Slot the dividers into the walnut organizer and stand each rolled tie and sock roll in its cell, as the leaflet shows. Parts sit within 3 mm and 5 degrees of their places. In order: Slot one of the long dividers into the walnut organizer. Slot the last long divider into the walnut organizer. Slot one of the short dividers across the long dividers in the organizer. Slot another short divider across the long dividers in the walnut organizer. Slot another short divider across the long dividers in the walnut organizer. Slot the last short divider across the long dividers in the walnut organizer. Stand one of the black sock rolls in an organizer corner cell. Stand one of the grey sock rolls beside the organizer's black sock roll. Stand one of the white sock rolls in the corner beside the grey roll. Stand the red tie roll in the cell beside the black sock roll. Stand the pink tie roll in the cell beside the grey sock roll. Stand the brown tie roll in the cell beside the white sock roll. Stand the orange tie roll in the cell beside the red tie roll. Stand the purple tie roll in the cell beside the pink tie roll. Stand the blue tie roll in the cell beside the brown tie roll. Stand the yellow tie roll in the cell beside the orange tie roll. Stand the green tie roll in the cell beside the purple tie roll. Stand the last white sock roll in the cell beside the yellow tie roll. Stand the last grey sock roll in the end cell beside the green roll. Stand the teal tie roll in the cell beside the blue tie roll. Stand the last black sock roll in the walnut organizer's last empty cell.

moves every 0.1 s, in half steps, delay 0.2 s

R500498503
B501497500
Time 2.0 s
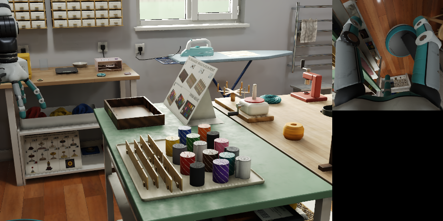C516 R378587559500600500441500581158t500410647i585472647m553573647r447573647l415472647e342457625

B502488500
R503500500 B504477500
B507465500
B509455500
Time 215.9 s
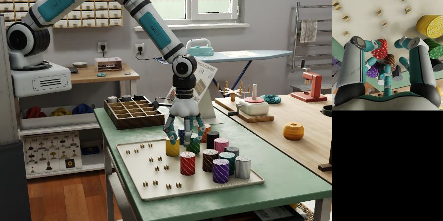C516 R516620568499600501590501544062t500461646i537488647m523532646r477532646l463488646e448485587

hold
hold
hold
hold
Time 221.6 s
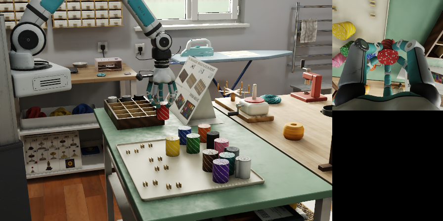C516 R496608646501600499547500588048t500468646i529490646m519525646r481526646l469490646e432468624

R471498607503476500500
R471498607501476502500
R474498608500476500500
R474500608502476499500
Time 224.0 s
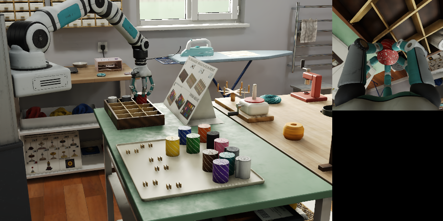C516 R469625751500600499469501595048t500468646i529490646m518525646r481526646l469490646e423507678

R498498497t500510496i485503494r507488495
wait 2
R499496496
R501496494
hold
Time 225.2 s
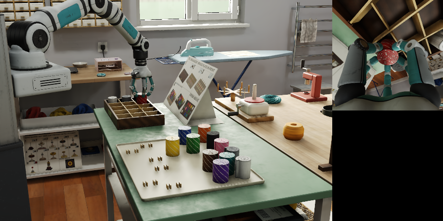C516 R469625751500600499469501595048t500468646i529490646m518526646r481526646l469490646e423507678

R499506496
R499508496
R500506497
R500506497
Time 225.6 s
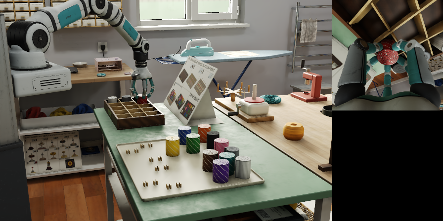C516 R469627751500600499469501595048t500468646i529490646m518526646r481526646l469490646e424508678

R499506498
R499506498
R499506498
R499504496
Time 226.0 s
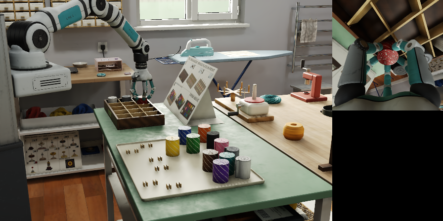C516 R469629751500600499469501595048t500468646i529490646m518526646r481526646l469490646e424510679

R499502496
R500502497
R499504498
R500498497
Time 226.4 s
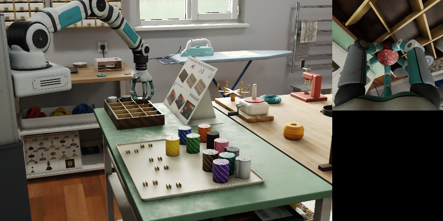C516 R469631751500600499469501595048t500468646i529490646m518526646r481526646l469490646e424511679

Ri485502494m493490496l515505494
R499498498
hold
hold
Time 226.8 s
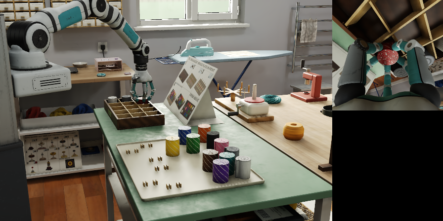C516 R469631751500600499469501595048t500468646i529490646m518525646r481526646l469490646e424511679

hold
Rt500509496i487503495m493491496r507489495l513504495
Rt500504498i494501498m497496498r503495498l506502498
Rt500499500i500500501m500501500r500500501l500500501
Ri501500500r500501500l499500500
Rm500501500r500501500
Rt500499500i501500499m501501500r499501499l500500499
Ri501499500m501501500l499500500
Rt500499500i501499500
Rl499499500
hold
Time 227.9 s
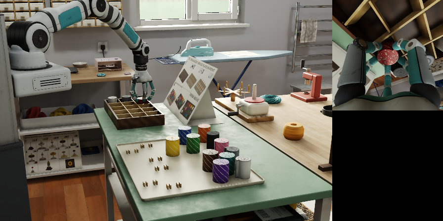C516 R469631751500600499469501595053t500466646i531489646m520527646r480528646l467490646e424511679

hold
Ri502500500m501501500r499501500
Rt500499500
Ri502500500m501501500
Rl499500500
hold
R499484496
R501466494
R507450483
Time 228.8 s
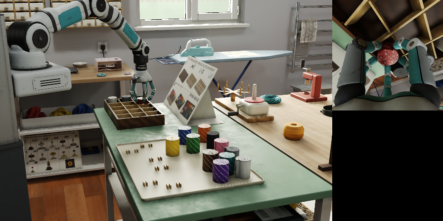C516 R469631751500600499469501595056t500464646i534488647m521529646r479529646l466489646e424511679

R514444465t500498500i502500500m501501500r499501500l499500500
R528450440500510500500t500496500i503500500m502503500r498503500l497499500
R542468415500522500500
R550484402501530502500
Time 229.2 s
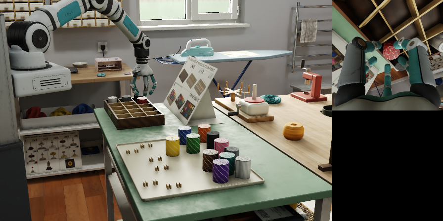C516 R472620746500600500470500595057t500463646i535488647m522529646r478529646l465489646e424503676

R552490398500532500500
R551494399500534500500
R549496400500534500500
R548496399498532501500
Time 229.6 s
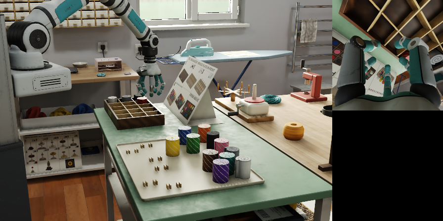C516 R483617726500600500492500600063t500460646i537488647m523532646r477532646l463488646e429493666

R548496399498532501500
R548496399499532498500
R549494400499532498500
R548496399500532500500
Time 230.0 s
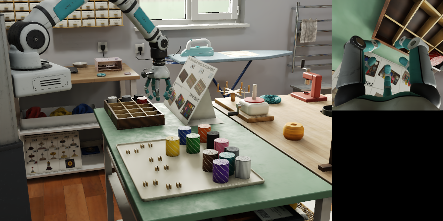C516 R494617704500600500517500599063t500460646i537488647m523532646r477532646l462488646e434488656

R549496398500532500500
R549496398500532500500
R549498398498534501500
R549498398497534500500
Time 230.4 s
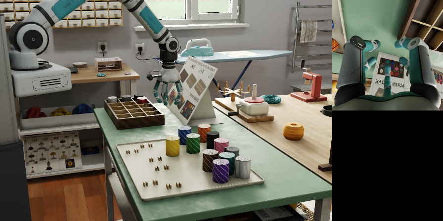C516 R505616683500600501540499592063t500460646i537488647m523532646r477532646l462488646e440485645

R551500399499532498500
R551500399499532498500
R551498399500532500500
R549498400500532500500
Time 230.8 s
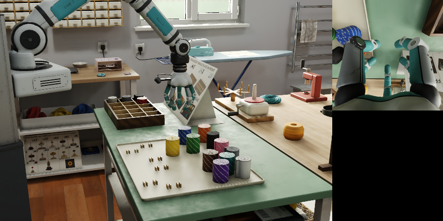C516 R517616661500600500561500579063t500460646i537488647m523532646r477532646l462488646e445485635

R548500399500532500500
R549502400499532498500
R549502400499534498500
R549502400499534498500
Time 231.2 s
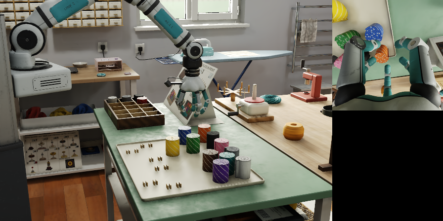C516 R528617640500600501579500562063t500460646i537488647m523532646r477532646l462488646e451488624

R548502399500532500500
R548502399500532500500
R547504402499532498500
R542508411499526498500
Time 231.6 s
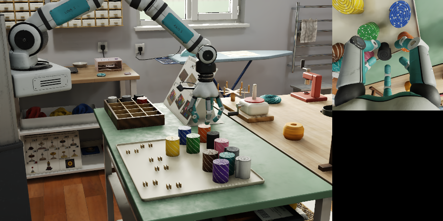C516 R539618618500600501592500540063t500460646i537488647m523532646r477532646l462488646e456494614

R535512423499516498500
R530516439
R522520455499502498500
R511514475
